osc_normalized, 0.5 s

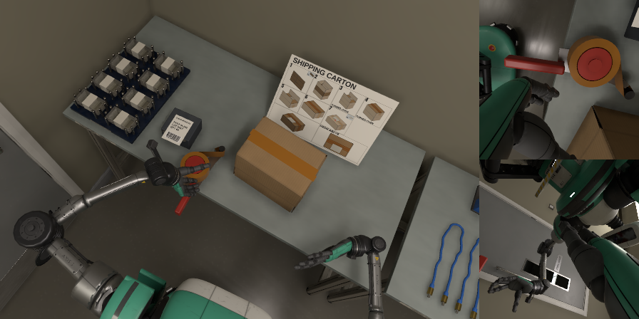R 459 -139 981, 14 99 0, -98 14 14, 29, tips 55 104 74, 26 143 97, 4 153 102, -18 145 97, -39 121 88. L 492 260 988, 69 -59 -41, 32 -26 91, 96, tips 15 13 123, 21 -104 125, 4 -106 125, -12 -107 121, -28 -104 102. Base. Camera 96 20 2122, 41 12 -91, 44 -90 8

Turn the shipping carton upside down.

[0.000, 0.000, 0.000, 0.000, 0.000, 0.000, 0.40, 0.000, 0.000, 0.000, 0.000, 0.000, 0.000, 0.000, 0.000, 0.000, 0.000, 0.000, 0.000, 0.000, 0.000, 0.000, 0.017, 0.000, 0.074, 0.002, -0.161, -0.524, -1.00, 0.000, 0.000, 0.000, 0.000, 0.000, 0.000, 0.000, 0.000, 0.000, 0.000, 0.000, 0.000, 0.000, 0.000, 0.000, 0.000, 0.000, 0.000]
